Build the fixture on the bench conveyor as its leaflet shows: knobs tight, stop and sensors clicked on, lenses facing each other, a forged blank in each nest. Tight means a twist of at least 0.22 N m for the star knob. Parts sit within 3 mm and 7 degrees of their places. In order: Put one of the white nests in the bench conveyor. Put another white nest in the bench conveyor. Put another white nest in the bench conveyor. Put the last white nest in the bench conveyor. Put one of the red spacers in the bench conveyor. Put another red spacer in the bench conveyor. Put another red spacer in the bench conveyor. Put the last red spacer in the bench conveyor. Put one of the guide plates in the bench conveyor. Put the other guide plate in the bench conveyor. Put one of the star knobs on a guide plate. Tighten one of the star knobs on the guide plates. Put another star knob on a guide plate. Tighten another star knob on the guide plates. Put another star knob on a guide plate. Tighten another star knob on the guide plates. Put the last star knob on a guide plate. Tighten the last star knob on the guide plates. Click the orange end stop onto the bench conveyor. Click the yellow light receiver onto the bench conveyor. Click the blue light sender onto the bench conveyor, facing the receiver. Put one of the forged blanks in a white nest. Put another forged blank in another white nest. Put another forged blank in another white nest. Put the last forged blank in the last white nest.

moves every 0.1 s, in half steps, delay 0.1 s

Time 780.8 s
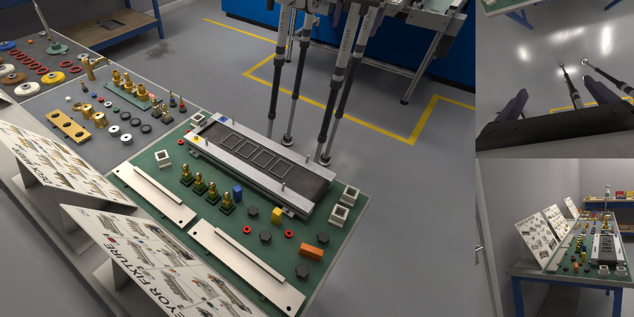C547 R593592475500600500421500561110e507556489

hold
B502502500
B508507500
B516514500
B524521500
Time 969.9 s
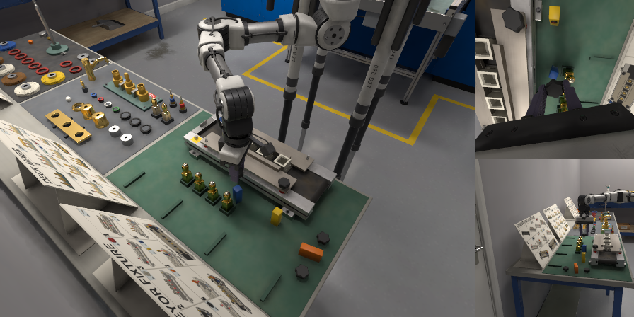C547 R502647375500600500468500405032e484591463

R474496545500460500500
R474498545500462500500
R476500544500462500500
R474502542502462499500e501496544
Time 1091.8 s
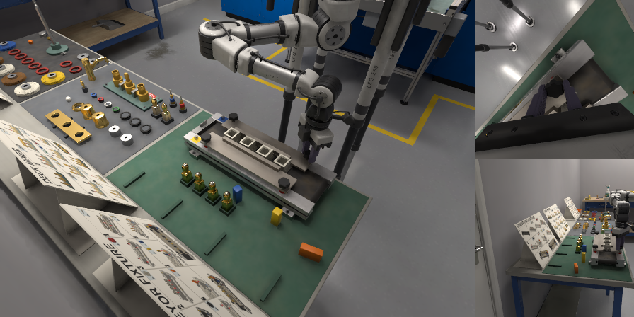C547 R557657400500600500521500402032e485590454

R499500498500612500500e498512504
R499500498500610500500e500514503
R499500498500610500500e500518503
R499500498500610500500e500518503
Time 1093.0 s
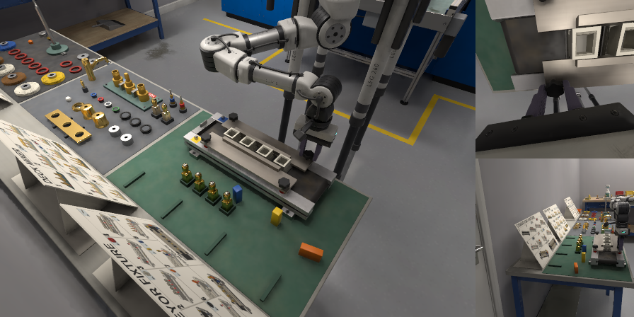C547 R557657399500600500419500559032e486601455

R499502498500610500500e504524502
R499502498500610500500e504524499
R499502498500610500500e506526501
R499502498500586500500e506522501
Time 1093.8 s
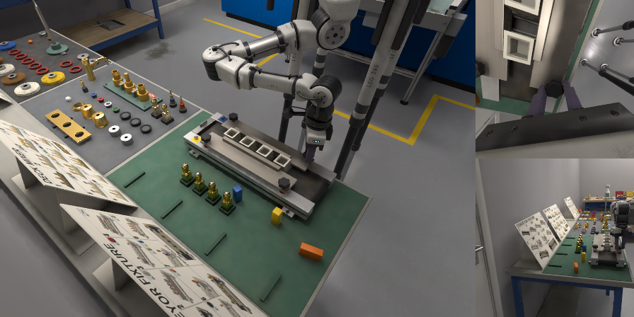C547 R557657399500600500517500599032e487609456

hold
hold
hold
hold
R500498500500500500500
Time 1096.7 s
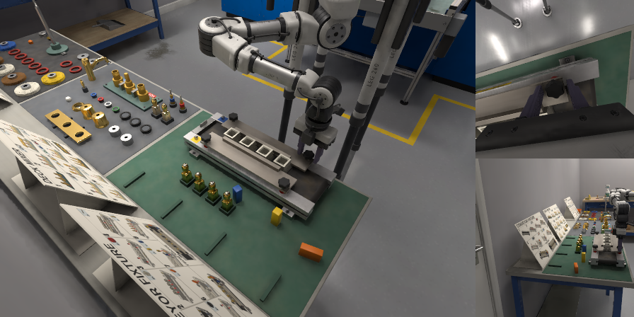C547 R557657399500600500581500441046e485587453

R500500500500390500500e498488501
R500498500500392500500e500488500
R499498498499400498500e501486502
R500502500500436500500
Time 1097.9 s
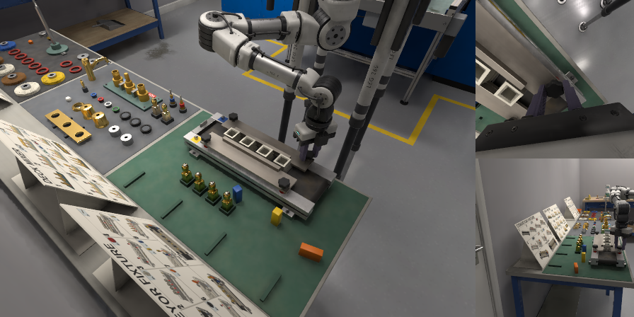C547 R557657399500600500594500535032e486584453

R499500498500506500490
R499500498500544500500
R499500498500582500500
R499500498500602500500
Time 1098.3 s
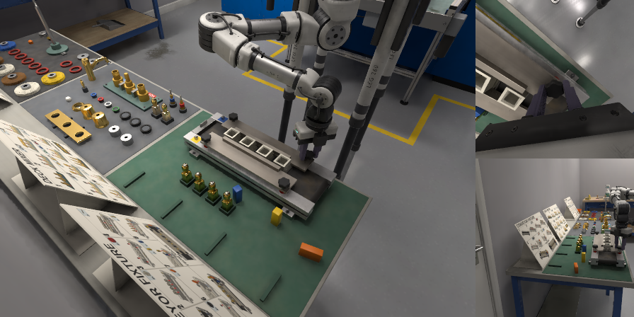C547 R557657399500600500599500515032e486584453

R499500498500606500500e500510500
R499498498500606500500e498510501
R499498498500606500500e498510501
R500498500500606500500e498512501
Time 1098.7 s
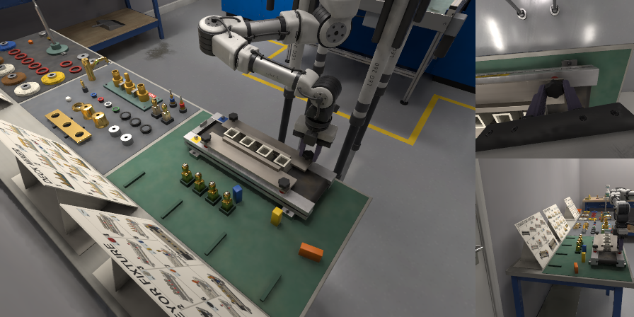C547 R557657399500600500581500442032e485587454

R500498500500606500500e500512500
R500498500500604500500e500510500
R500498500500604500500
R500498500500606500500
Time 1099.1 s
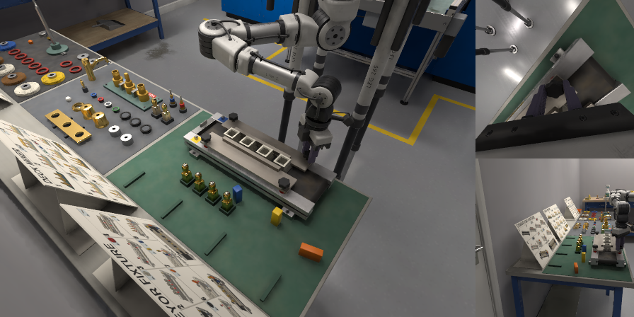C547 R557657400500600500517500401032e485590454

R500498500500606500500
R499498498500604500500
R499498498500604500500e501512502
R499498498500606500500e501510502
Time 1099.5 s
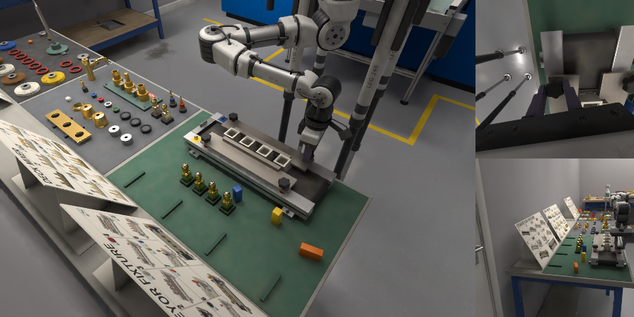C547 R557657400500600500443500418032e485594455

R499498498500606500500e501512502
R499498498500606500500e501518502
R499498498500606500500e501518502
R499498498500606500500e501518502
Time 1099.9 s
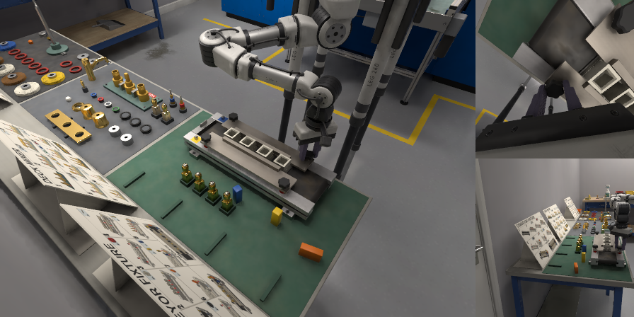C547 R557657399500600500402500482032e485597455

R499498498500604500500e501518502
R499498498500604500500e501518502
R498498497500598500500e501518502
R498498497500564500500
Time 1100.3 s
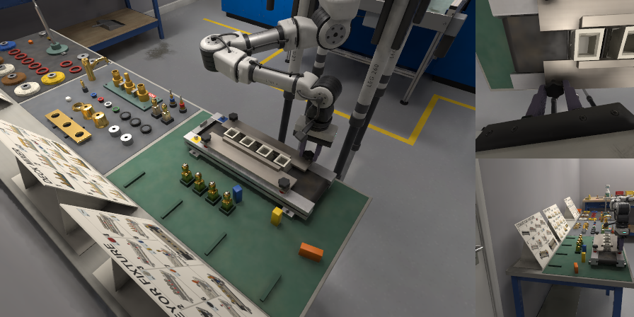C547 R557657399500600500416500555032e486601455

hold
hold
R498498497500502500500
hold
R498498497500506500500
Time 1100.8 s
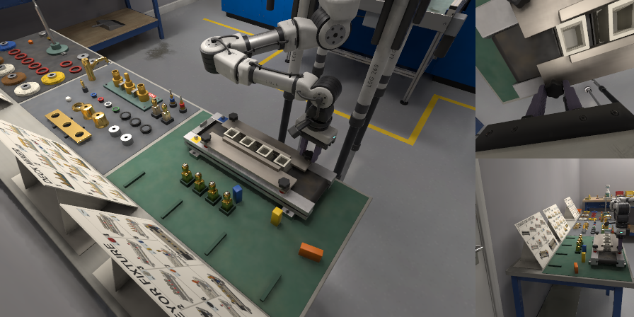C547 R557657399500600500428500570032e486602455

R498498497500524500500
R499498498500540500500
R499498498498532501500
hold
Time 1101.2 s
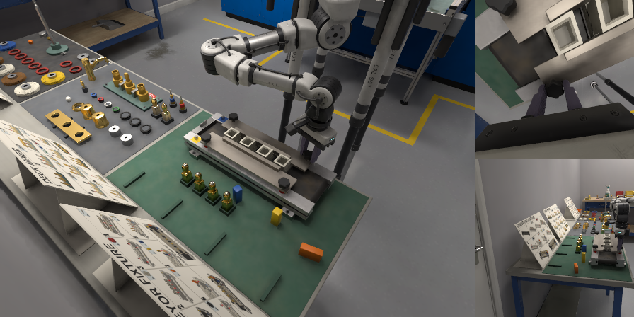C547 R557657399500600501441500581032e486604455

R499498498500506500500
hold
R499498498500504500516
hold
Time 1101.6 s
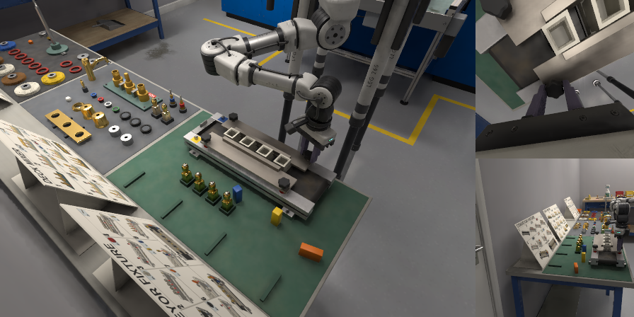C547 R557657399500600500444500583032e486604456

hold
hold
hold
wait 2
R500472500
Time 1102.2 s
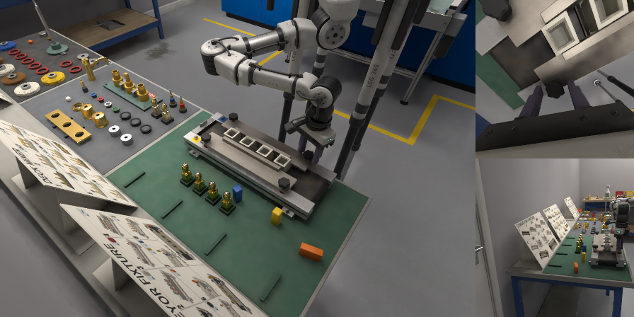C547 R557657399500600500445500583048e486604455

R499450498
R499460498
R500486500
hold
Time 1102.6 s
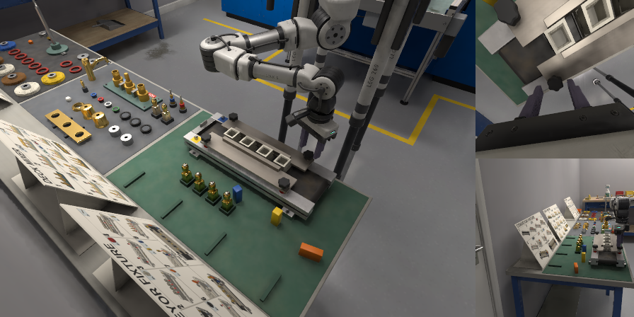C547 R557650399500600500445500583048e486601455

hold
R497496487500506500500e501490492
R497492470500514500500
R496490452500522500500
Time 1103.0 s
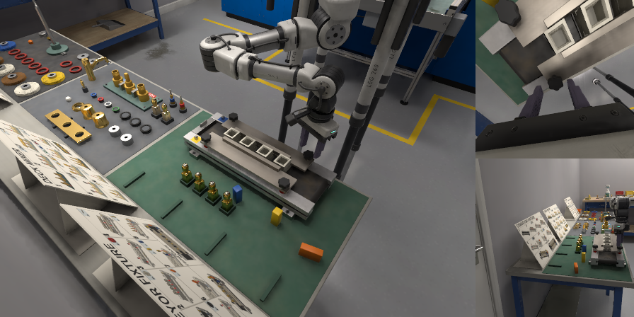C547 R556650398500600500446500584048e486600454

R496490438500528500500
R497492430500530500500
R498498428500530500503
R495502428498530501500
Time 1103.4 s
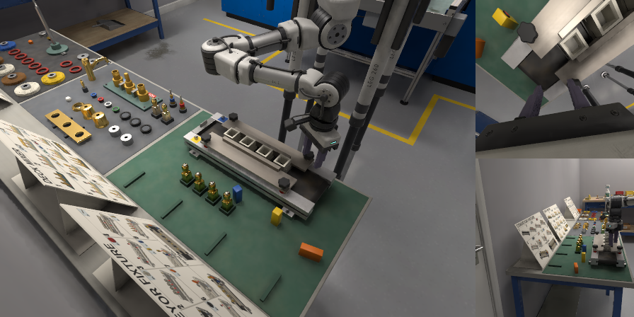C547 R555648386500600501463499593048e488599445

R494502429498532501500e517494457
R494502429500532500500e519492455
R495502428500530500503e520496457
R497504427497530500495e525500453
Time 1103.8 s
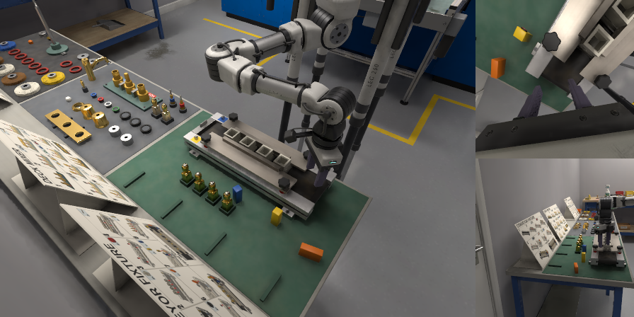C547 R554648370500600501486499599051e492598435

R497504427497532500500e524498456
R495504428498532501500
R494500429498530501505
R494506429498530501500
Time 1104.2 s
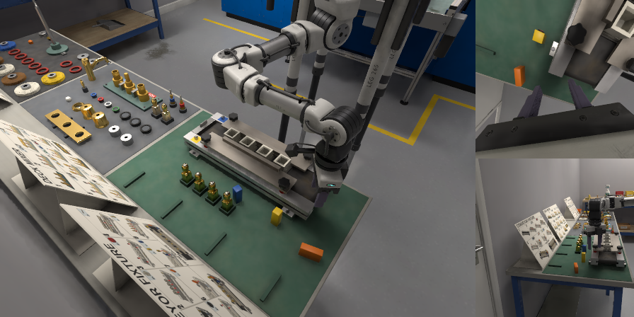C547 R553649355500600501509499600049e498598425

R493514428499530498500
R489532430499526498500
R486548433498520501500e532512466
R486558443498516501500e530516470
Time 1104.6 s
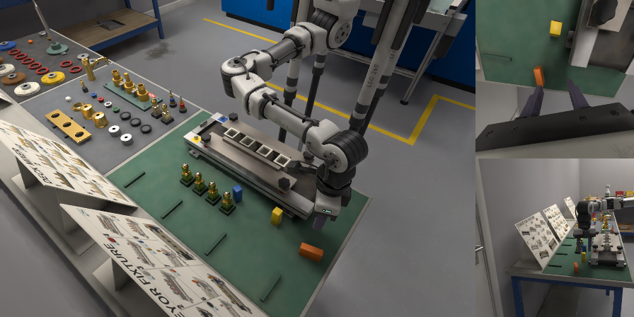C547 R552652340501600501530499595046e504600416

R490560454498512501500e526522478
R495562474498508501500e517528487
R498560491e510528497
R500554500e504526502
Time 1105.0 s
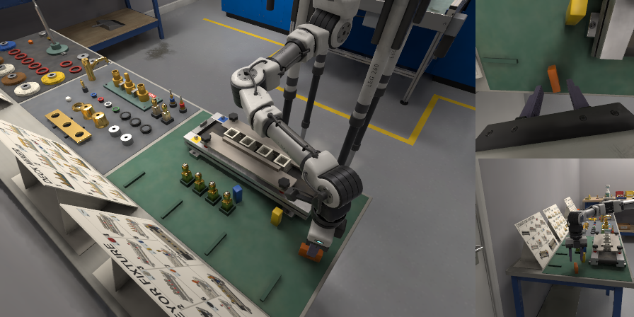C547 R550666330500600501539499592046e510606411

R501542502
R500534500
R497522500
R501514502
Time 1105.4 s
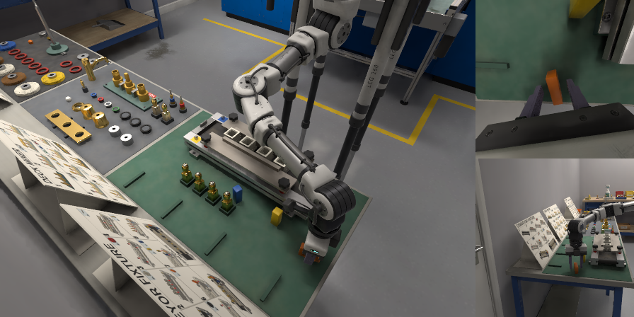C547 R549674330500600500539500592046e511609411

R501504502
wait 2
R500500500500500500460
R500500500500500500460
R500500500500500500460
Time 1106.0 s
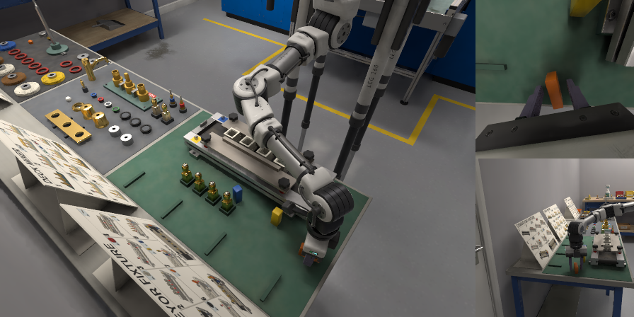C547 R549676330500600500539500592046e511610411

hold
hold
R500500500500500500468
hold
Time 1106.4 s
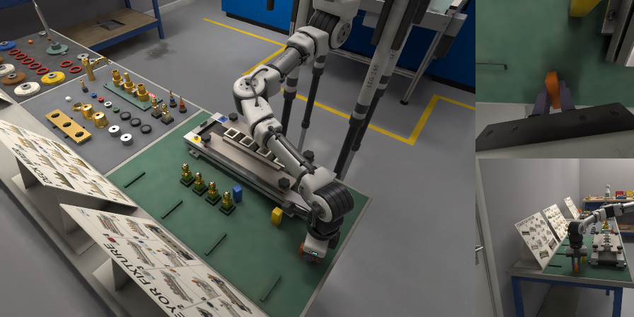C547 R549676330500600500539500592018e511610411

hold
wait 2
R500486500
R498468501500498500500
R493444510500494500500
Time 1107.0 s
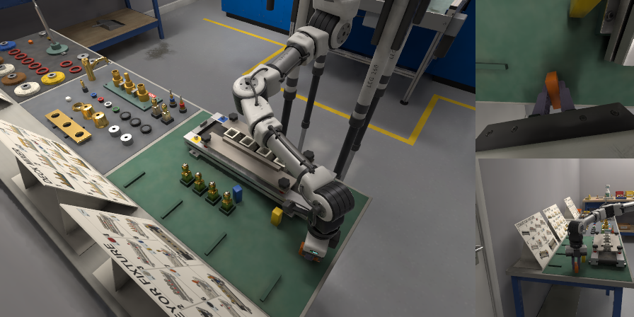C547 R549674330500600500539500592017e511609411

R484426522500488500500e473462518
R475416534500484500500e463454528
R468416544502480499500e459456539
R463428553502476499500
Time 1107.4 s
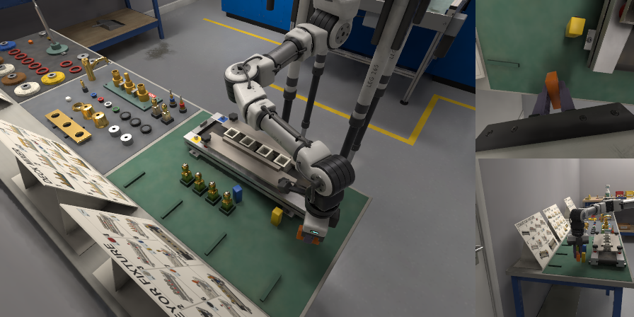C547 R546658335500600499530501595017e506602415

R456442561502474499500
R449462574503472500500
R443472581501472502500e452486579
R440482583500472500500e454490588
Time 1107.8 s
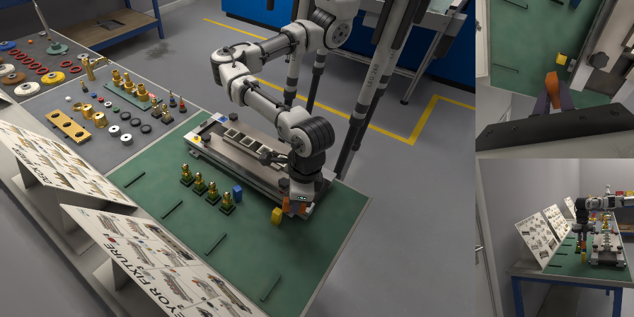C547 R536647350500600500511500599017e496597428

R437490583502472499500e459496592
R439496582502472499500e466500591
R441498580502472499500e472500595
R442500582501474502500e477502595
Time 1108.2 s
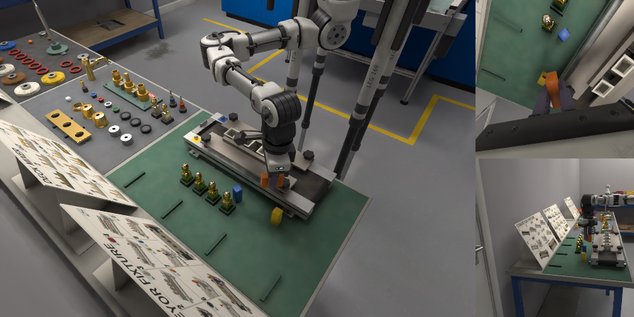C547 R523645367500600499490501599017e487596447

R440502583501474502500e484504595
R440504583502474499500e490504598
R437502583502474499500e495502599
R439502584500474500500e501502600
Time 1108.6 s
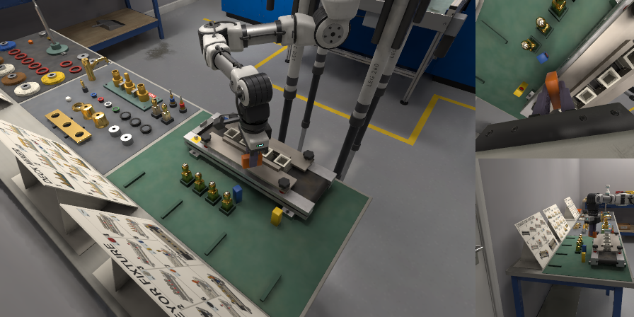C547 R510645385500600500471500596017e484596468

R439500584500474500500e506500601
R439500584501474502500
R440500583501474502500
R443502584502472499500
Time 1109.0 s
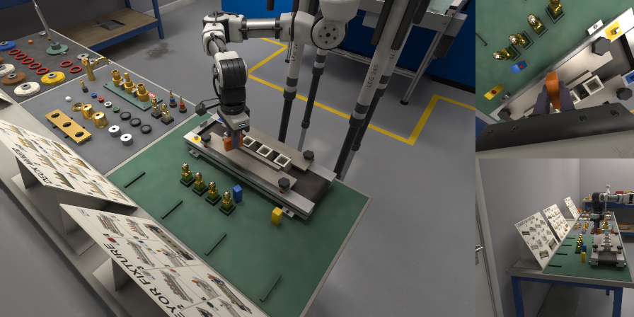C547 R497646403500600500452500588017e485597490

R441502585502472499500e527498588
R440502583501474502500e530492583
R440500583501474502500e533494576
R439498584500474500500e536496573
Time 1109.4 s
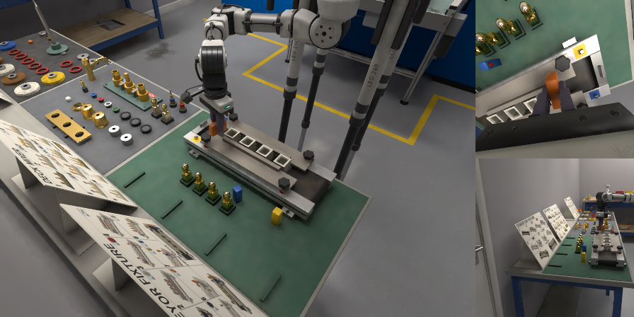C547 R485646421500600500436500577017e491597509

R439500584500474500500e537498568
R448508587501478502500e540502565
R459522584501484502500e542510558
R475534557500490500500e532514541
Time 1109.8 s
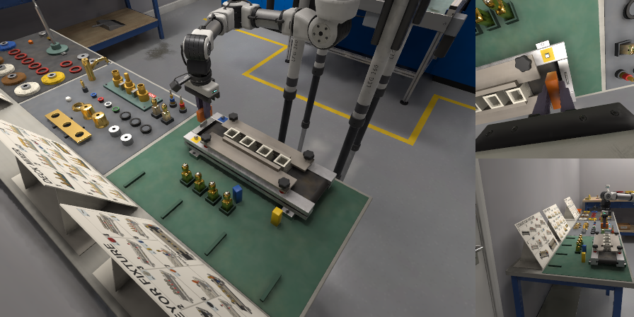C547 R473647440500600500423500564017e499597524

R489538526
R499532506
R500520500
R502510499
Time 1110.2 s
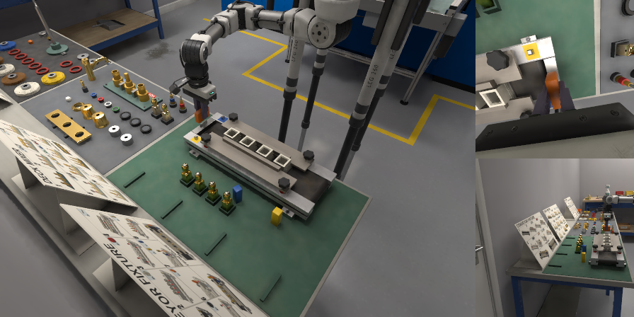C547 R471654445500600500421500562017e503600530

hold
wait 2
R500500500
R502504499
R502508499
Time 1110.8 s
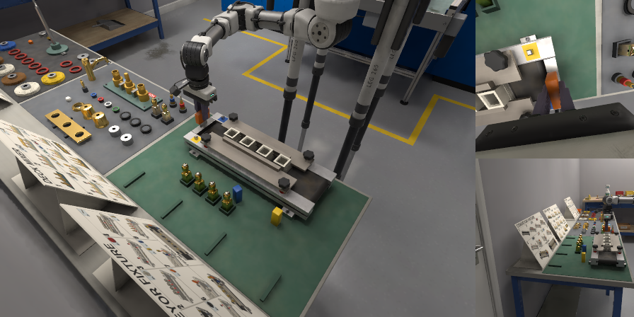C547 R471655445500600500422500562017e504601530

R503510500
R503510500500502500500
R503510500
R500510500
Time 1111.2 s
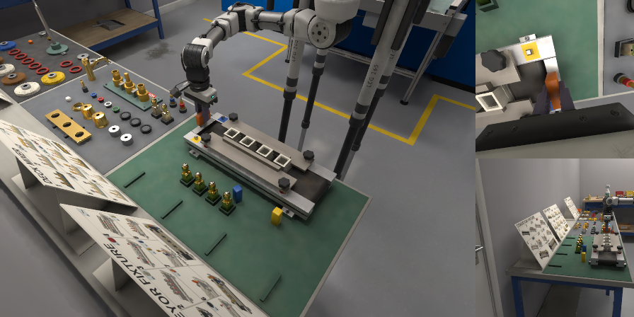C547 R472657445500600500422500562017e504602530

R500510500
R500514500
R501512502
R500508500
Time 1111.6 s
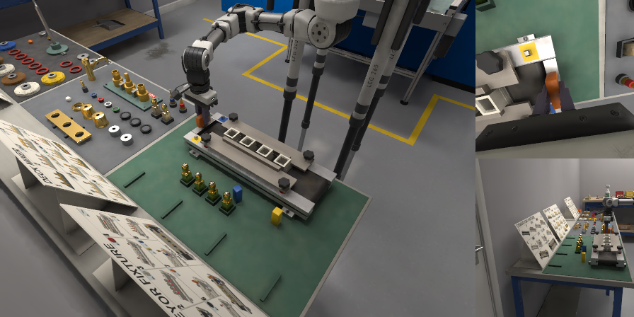C547 R471659445500600500422500563017e504604530

R500506500
hold
hold
R500506500
R502510499
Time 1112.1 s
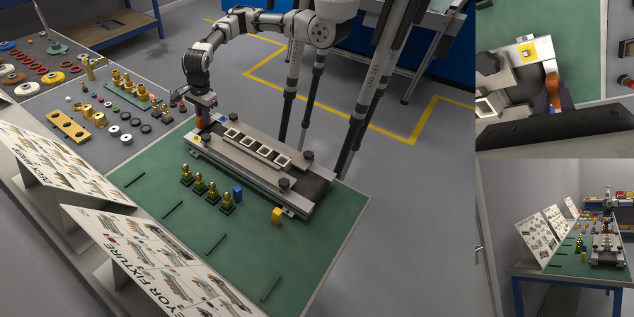C547 R471661445500600500422500563017e504604530

R502512499
R503514500
hold
hold
